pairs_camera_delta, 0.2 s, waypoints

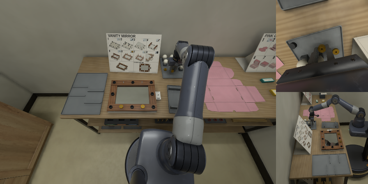R 291 -183 900, 0 53 85, -100 3 -2, 26. Base. Camera 1515, 0 -53 -85

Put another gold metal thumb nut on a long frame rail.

position x=-39 y=-6 z=-33 rotation rx=+0.0 ry=-10.0 rz=-16.0 grip=-26 | base forward=+0 left=+0 turn_left=+0.0
